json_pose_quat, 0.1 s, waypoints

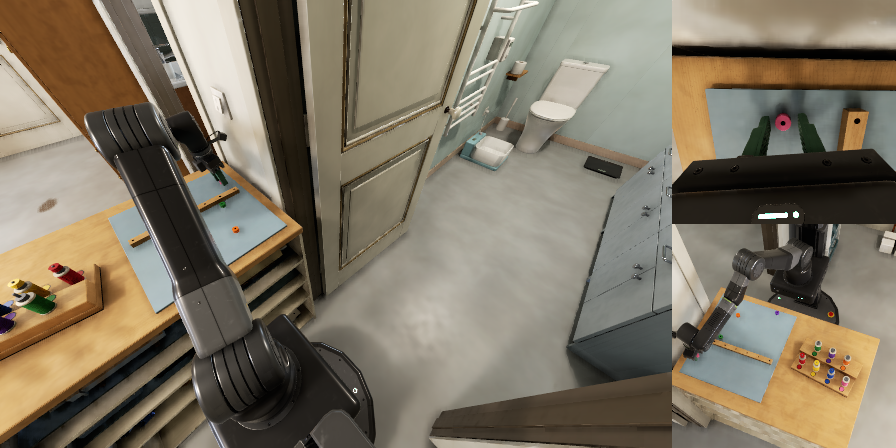R 715 -254 24, 2 -14 -99, -99 -11 0, 35. Base. Head -45 48. Camera -112 -57 576, 47 -47 -75, -71 -71 0
{"arm": {"position": [0.715, -0.254, 0.024], "rotation": [0.046, 0.743, -0.666, 0.051], "gripper": 0.035}, "base": [0.000, 0.000, 0.000], "head": [-0.787, 0.839]}

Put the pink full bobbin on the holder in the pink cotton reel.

{"arm": {"position": [0.715, -0.254, 0.023], "rotation": [0.046, 0.746, -0.663, 0.051], "gripper": 0.000}, "head": [-0.781, 0.837]}
